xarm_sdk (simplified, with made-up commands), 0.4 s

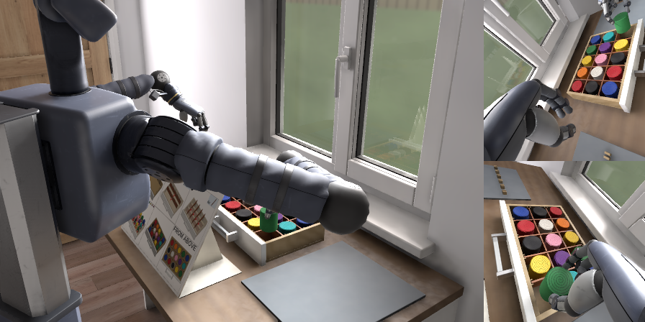R 475 -228 143, -7 25 -97, 95 31 1, 30, tips 16 16 124, 15 76 125, 6 45 63, -10 43 56, -22 42 51. L 654 159 243, 3 -9 -100, -31 95 -9, 16, tips 15 -31 125, 24 -62 125, 7 -63 125, -10 -40 66, -21 -39 60. Camera -529 -745 753, 79 48 -38, 51 -86 -2
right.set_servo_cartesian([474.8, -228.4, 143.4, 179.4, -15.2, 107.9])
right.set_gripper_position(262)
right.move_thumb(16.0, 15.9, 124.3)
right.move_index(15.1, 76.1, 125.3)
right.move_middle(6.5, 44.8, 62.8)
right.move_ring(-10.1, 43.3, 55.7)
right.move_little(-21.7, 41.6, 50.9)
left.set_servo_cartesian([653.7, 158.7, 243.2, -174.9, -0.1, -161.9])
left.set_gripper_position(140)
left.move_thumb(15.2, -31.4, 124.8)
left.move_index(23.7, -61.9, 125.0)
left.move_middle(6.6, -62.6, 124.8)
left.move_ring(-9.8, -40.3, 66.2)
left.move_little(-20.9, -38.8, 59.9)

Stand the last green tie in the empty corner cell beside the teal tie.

right.set_servo_cartesian([474.4, -228.6, 95.2, 179.3, -15.1, 108.0])
right.set_gripper_position(125)
right.move_thumb(17.0, 28.0, 122.9)
right.move_index(16.2, 64.7, 123.4)
right.move_middle(6.4, 44.8, 62.7)
right.move_ring(-10.2, 43.6, 55.4)
right.move_little(-21.3, 41.6, 51.0)
left.set_servo_cartesian([653.6, 158.2, 243.2, -174.9, -0.2, -161.9])
left.set_gripper_position(139)
left.move_thumb(15.2, -31.5, 124.8)
left.move_index(23.7, -61.8, 125.0)
left.move_middle(6.6, -63.5, 125.4)
left.move_ring(-9.9, -40.3, 66.2)
left.move_little(-20.7, -38.7, 59.9)
